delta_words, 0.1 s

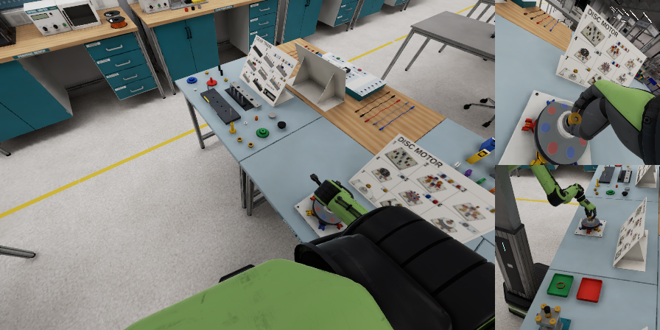R 354 735 300, 1 100 0, 97 -1 26, 20, tips 15 28 124, 24 63 125, 6 63 125, -10 43 56. Base. Head -22 56. Camera 840, 0 83 56, 100 0 0

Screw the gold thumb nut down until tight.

R right 0 cw 10 close 15t502516496i499492497m500493497r500500500 B500500500 E499500
